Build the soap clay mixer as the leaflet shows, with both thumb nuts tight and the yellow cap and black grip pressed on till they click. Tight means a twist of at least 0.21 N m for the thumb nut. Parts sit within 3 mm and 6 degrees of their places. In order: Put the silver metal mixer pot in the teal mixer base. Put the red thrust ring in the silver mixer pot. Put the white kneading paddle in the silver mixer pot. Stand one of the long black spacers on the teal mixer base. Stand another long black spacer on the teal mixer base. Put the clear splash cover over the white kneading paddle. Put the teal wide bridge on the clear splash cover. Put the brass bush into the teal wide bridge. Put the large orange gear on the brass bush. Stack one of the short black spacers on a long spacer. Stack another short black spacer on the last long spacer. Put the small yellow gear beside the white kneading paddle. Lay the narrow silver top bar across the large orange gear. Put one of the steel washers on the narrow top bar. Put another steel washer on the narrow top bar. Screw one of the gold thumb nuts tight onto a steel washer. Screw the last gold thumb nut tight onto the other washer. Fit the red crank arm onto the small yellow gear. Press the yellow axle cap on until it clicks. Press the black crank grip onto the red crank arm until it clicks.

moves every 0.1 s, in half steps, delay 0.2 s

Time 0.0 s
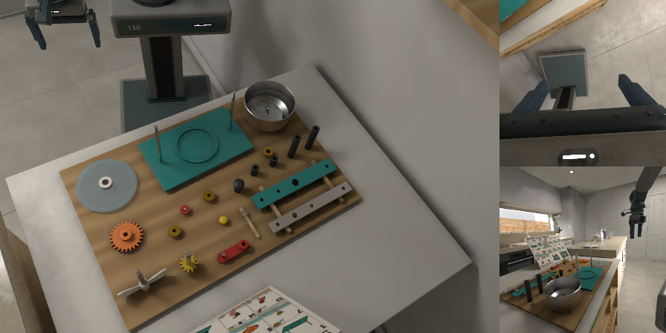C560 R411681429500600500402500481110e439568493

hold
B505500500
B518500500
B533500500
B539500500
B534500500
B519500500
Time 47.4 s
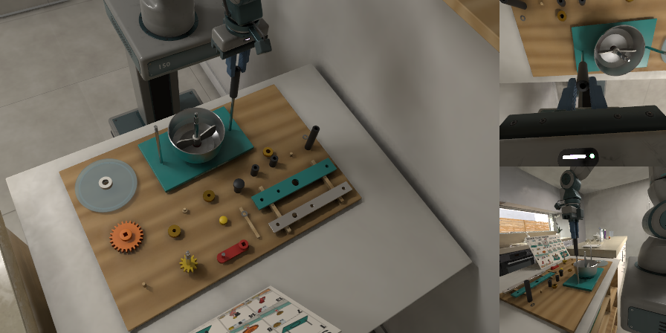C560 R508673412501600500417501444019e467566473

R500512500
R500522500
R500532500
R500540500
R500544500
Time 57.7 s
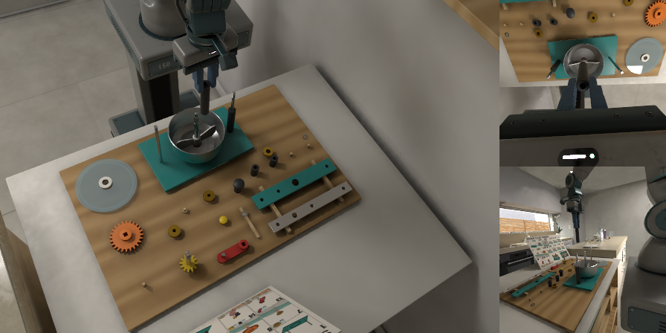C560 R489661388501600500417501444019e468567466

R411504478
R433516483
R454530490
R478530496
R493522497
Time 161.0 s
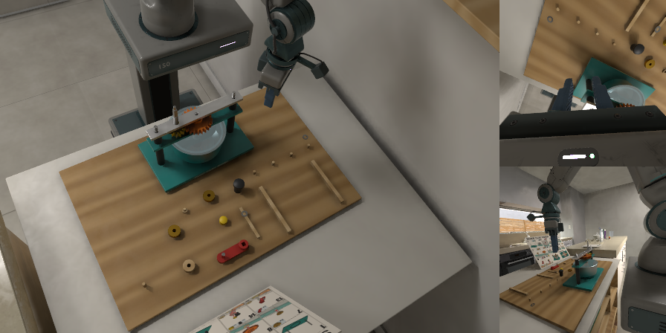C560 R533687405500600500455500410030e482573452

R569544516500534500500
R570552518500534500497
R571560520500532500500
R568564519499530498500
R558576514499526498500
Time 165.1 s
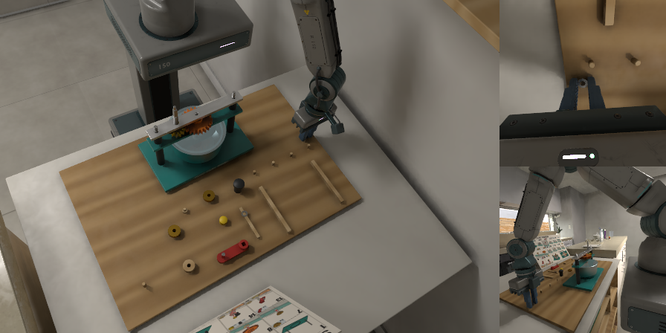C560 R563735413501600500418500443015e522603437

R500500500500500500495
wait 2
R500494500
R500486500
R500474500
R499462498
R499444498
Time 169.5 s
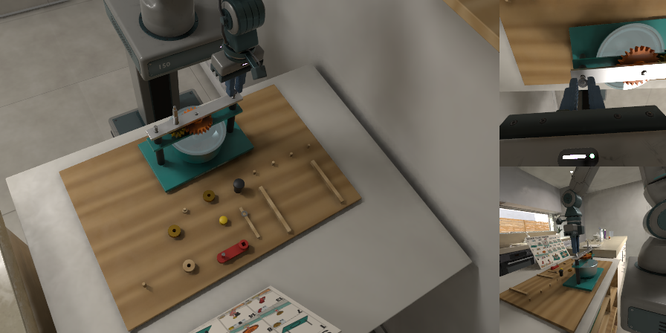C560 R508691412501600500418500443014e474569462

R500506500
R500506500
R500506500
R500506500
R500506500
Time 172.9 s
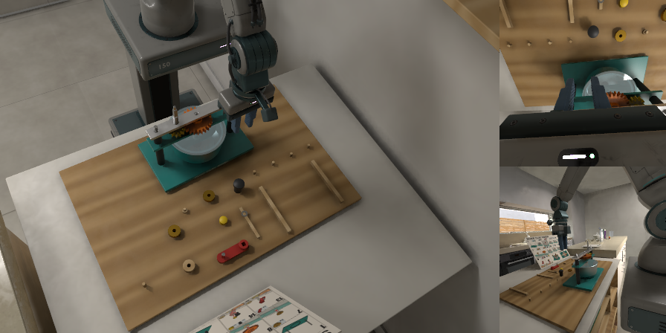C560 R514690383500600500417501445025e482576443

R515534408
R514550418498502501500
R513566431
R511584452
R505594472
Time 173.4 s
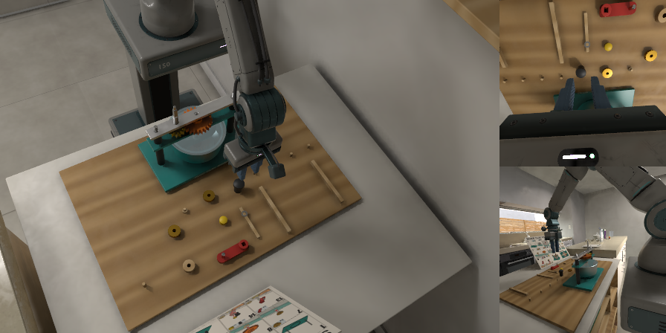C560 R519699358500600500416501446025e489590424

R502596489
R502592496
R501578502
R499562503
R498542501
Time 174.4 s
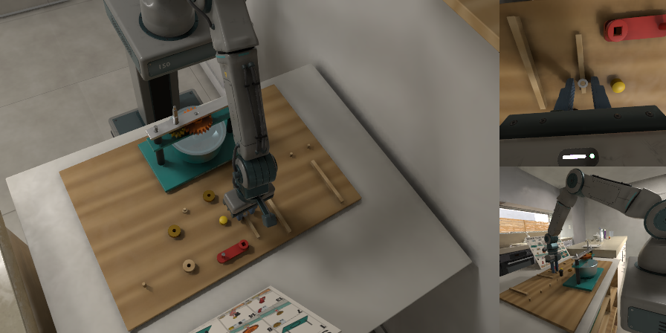C560 R520734350500600500416500446025e496612407

hold
R500500500500500500495
hold
R500500500500500500495
hold
R500500500500500500495
hold
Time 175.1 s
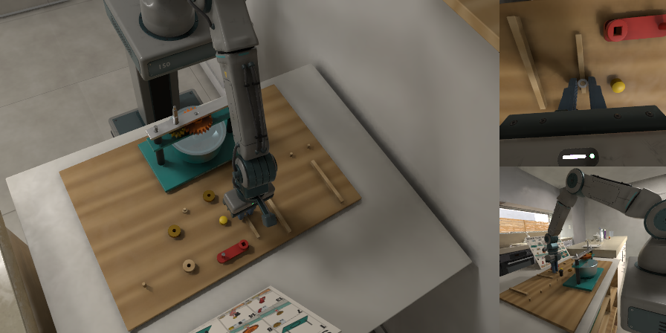C560 R520733350500600500416500446017e496612407

hold
hold
R500500500500500500495
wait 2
R500494500
R500486500
R498472501
R498460501
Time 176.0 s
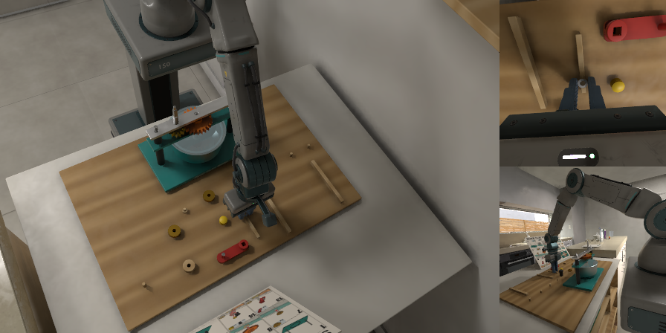C560 R520733350500600500416500446015e496612407

R500444500
R500434500
R498424501
R494418502
R485416506
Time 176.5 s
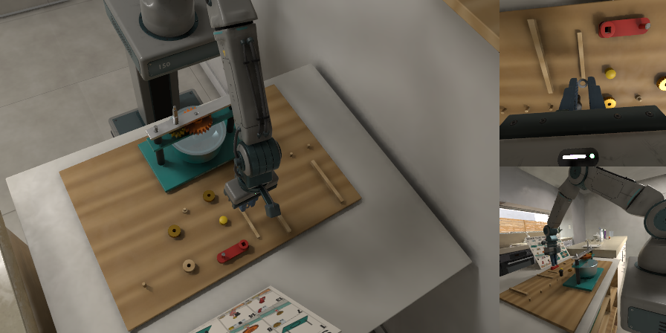C560 R520719350500600499416500446015e494605412

R473420511
R461428517
R447438521
R435450525502498499500
R430462528
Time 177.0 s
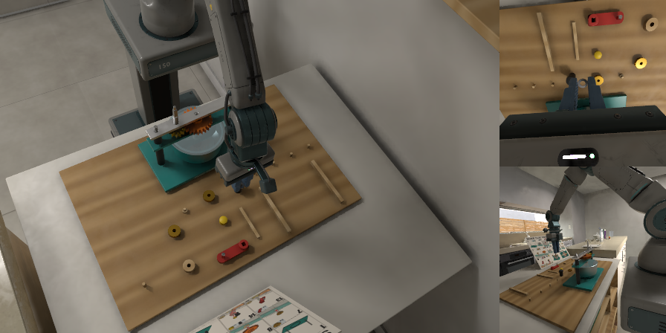C560 R513698353501600499416500446015e487592421

R425472532501498502500
R422478531501498502500
R421478529
R421478529500498500500
R421480534
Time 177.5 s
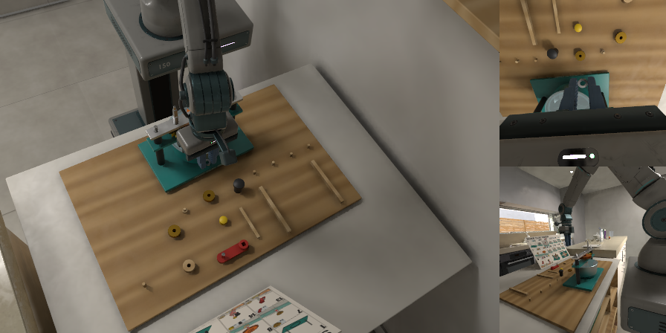C560 R493689361501600500417501445015e476582431

R425484539
R432488549
R439492556
R448496559
R458504555
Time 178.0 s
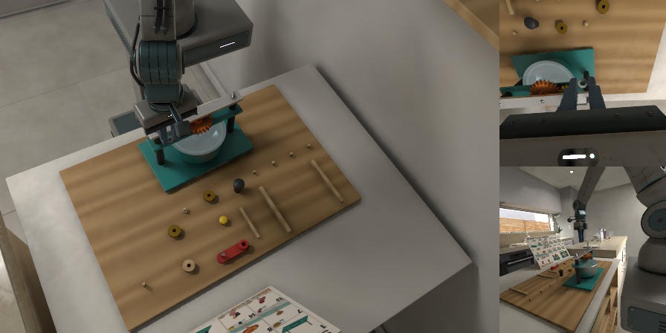C560 R473685372501600500417501444015e467575442

R474518540
R486528522
R493526507
R497518502
R500508500
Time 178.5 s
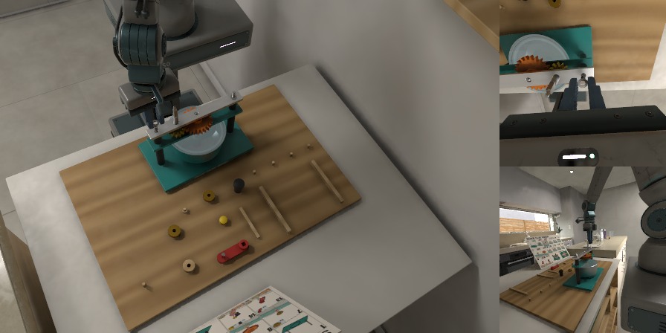C560 R465689383501600500417501444015e464571449

hold
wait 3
R500502500
hold
R500504500
R500506500
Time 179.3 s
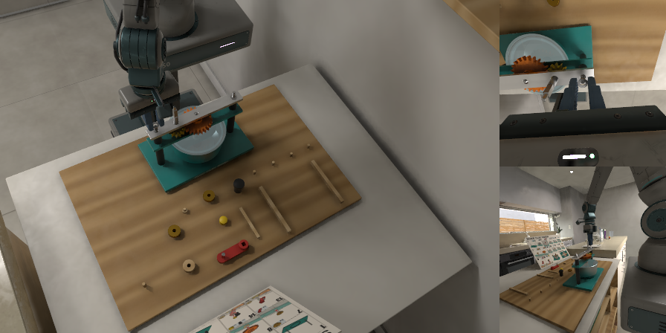C560 R465690383501600500417500444015e464572448

R500508500
R500506500
R500506500
R498506501
R498506501
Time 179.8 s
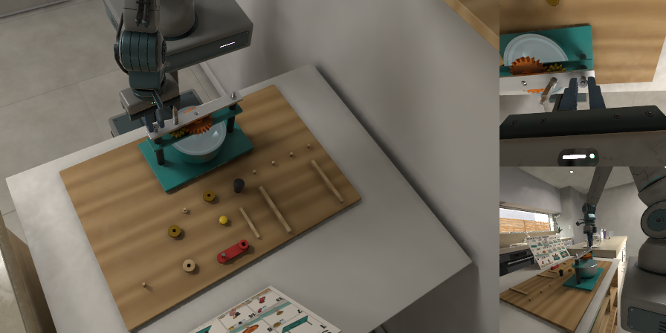C560 R465692383501600500417501444015e464572447

R500506500
R500506500
R500506500
R500506500
R500506500
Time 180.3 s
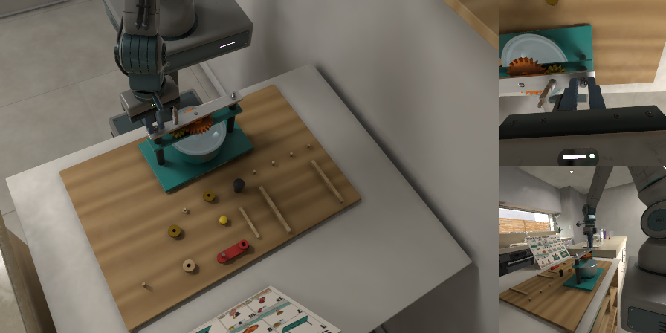C560 R465693383501600500417501444015e464573445

R500506500
R500506500
R500506500
R500506500
hold
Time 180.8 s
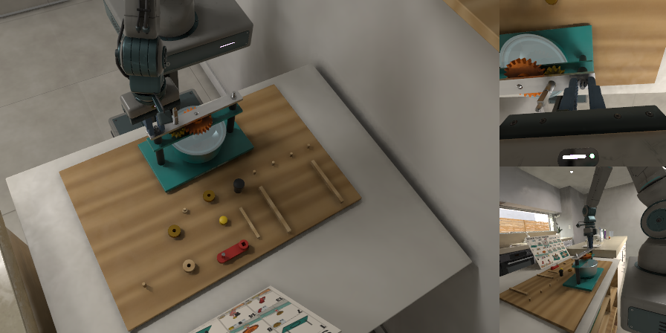C560 R465695383501600500417500444015e464573444

R500500500
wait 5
R500500500500500500515
R500500500500498500510
hold
hold
hold
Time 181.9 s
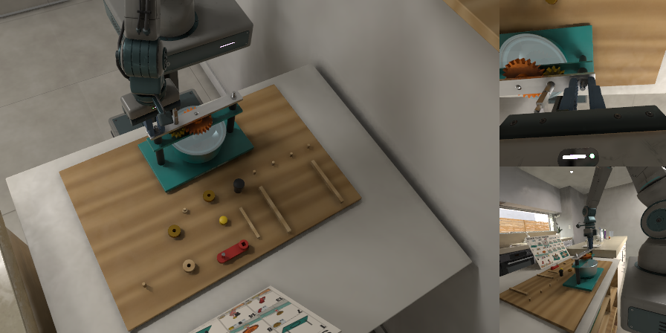C560 R465696383501600500417500444015e464574444

hold
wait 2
R500492500
R500482500
R501466497
R502458489500500500503
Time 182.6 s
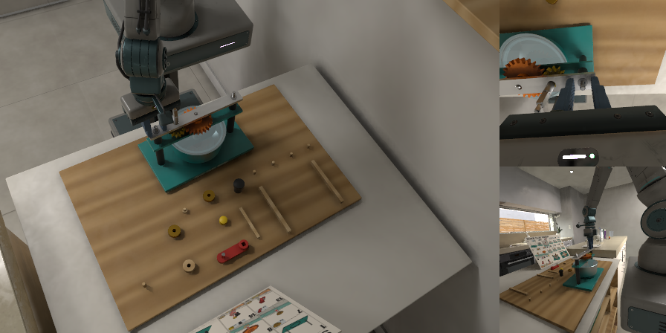C560 R465695383501600500417500444025e464573444

R510472462
R519496432500500500504
R526514413
R527522407500500500503
R528524409
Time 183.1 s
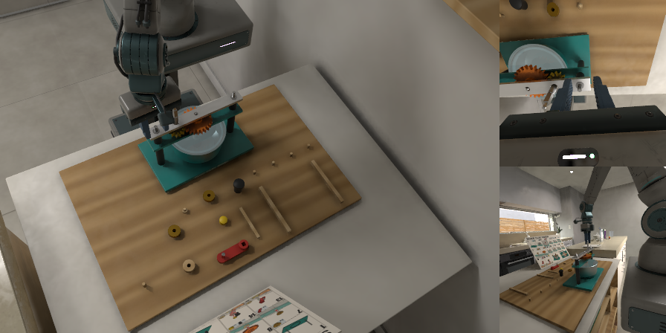C560 R467688375501600500418500443032e465574443

R529526411500500500504
R527530412
R524536414
R519552424
R516570438
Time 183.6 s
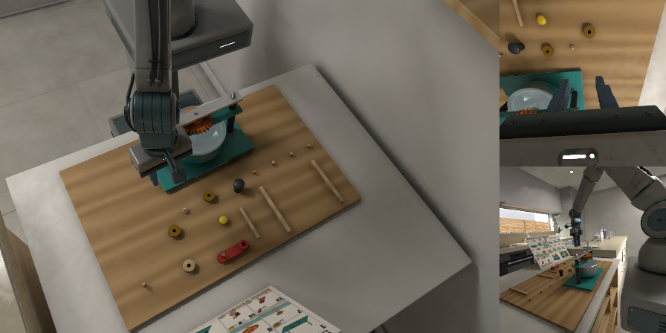C560 R474695350500600501417501444039e469587422

R510584462
R505594482497500499505
R502594496
R500588500500500500497
R498574501
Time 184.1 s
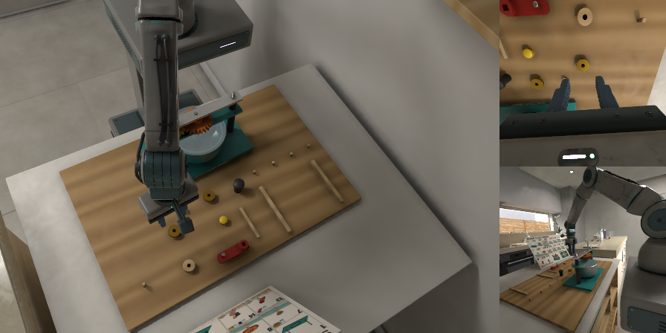C560 R478715336501600501417501444044e472603406

R498560501
R498540501
R498524501
hold
R500502500
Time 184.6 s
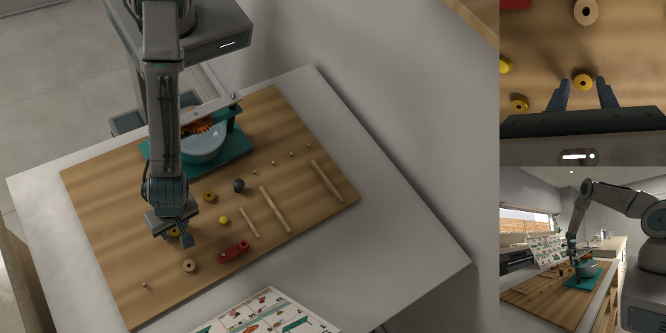C560 R478733337501600501417501443041e473614399

hold
hold
hold
R500500500500500500460
hold
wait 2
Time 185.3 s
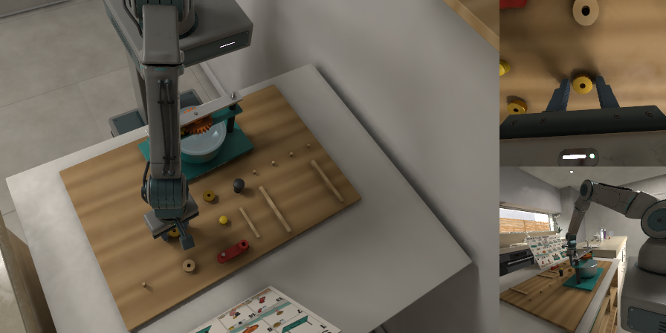C560 R478734336501600501417501444029e473614399

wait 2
R500494500
R500486500
R501472502
R501458502
R500444500
R499434498
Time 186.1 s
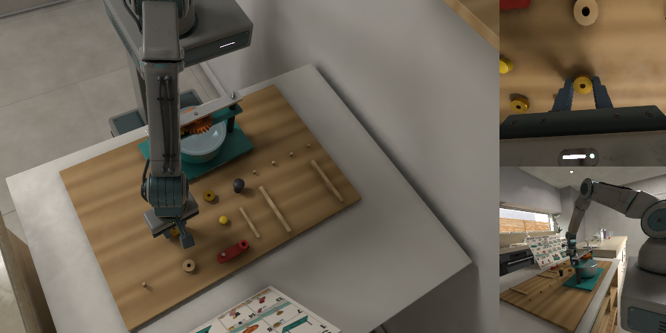C560 R478732336501600501417501444029e473612400

R500424500
R500416500
R501412502
R501412504
R498416518
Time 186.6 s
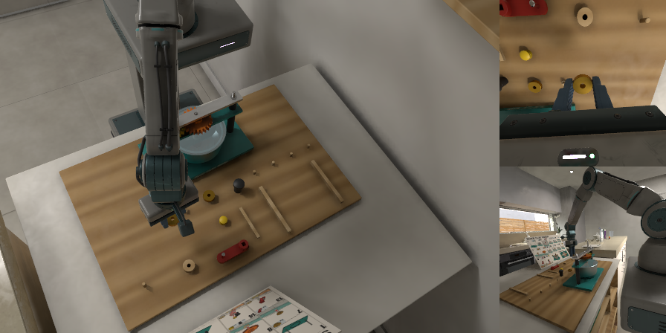C560 R478713336501600500417501444029e472602407

R497422531
R495434549
R492448563
R490462574500500500500
R490474582
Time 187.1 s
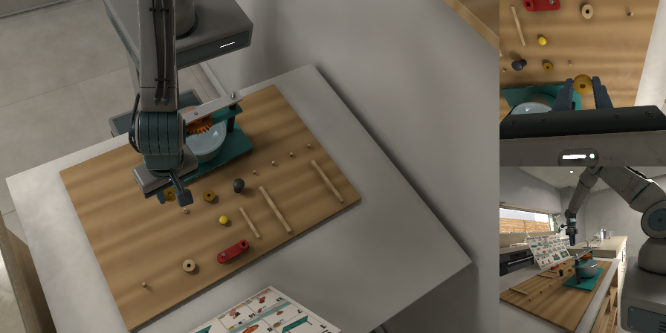C560 R477691343501600500417501444029e470589419

R489482584
R487484584
R478488582
R471492578
R465496570
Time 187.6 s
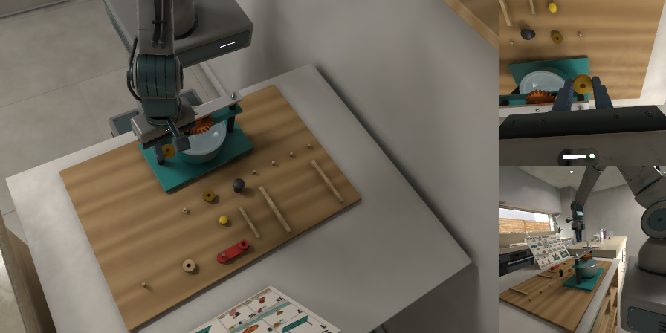C560 R474684365501600500417500444029e468577438

R463502559
R472516541
R483528521
R493526507
R498518501
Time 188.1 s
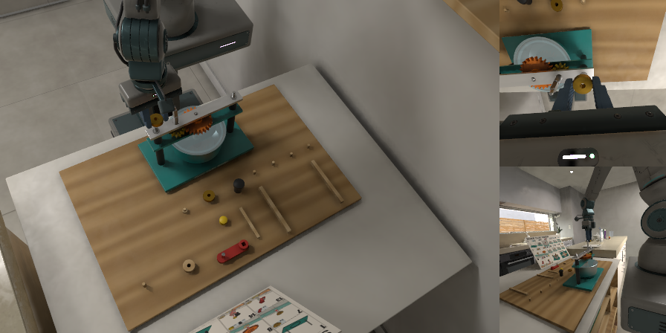C560 R466685382501600500418500443029e464571450

hold
hold
hold
R500500500
hold
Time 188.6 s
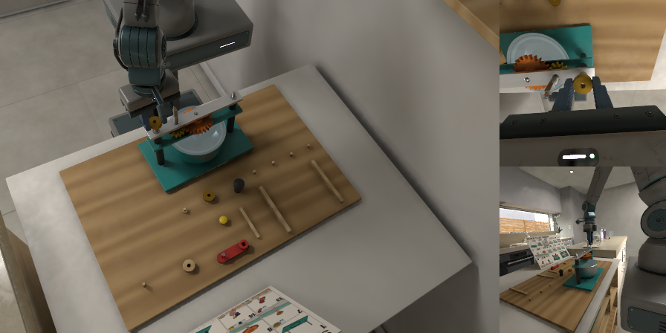C560 R465689383501600500417501444029e464572448

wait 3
R500502500
hold
R500504500
hold
R500504500
hold
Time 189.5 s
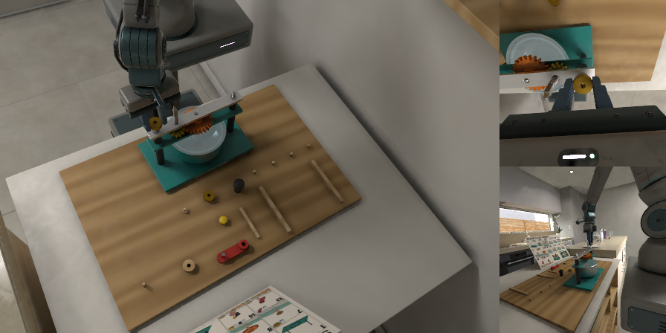C560 R465690383501600500417501444029e464572448

R501504502
R501504502
R500500500
R500498500
hold
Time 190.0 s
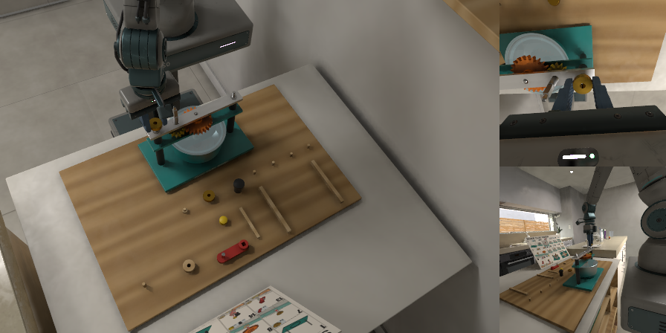C560 R465691383500600500417500444029e464572447

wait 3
R500500500500502500500
R500500500500512500500
R500502500500524500500
R500502500500538500500
R500502500500552500500
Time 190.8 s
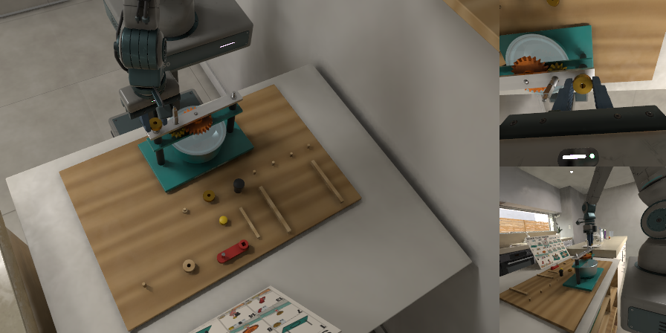C560 R465690383501600500415501447029e464572448

R500504500500564500500
R501504502500574500500
R500502500500578500500
R500502500500580500500
R500502500500580500500
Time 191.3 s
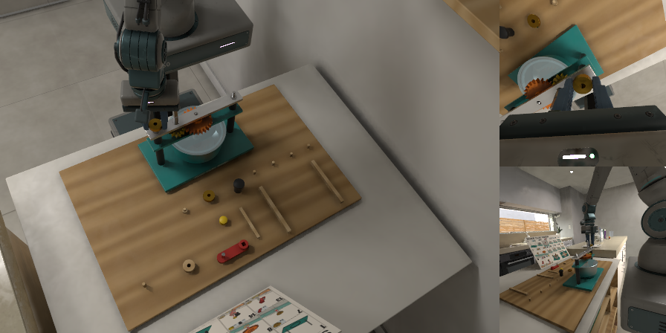C560 R465691383501600500400501496029e466572447

R500502500500580500500
R500502500500580500500
R500504500500580500500
R500504500500578500500
R500504500500578500500
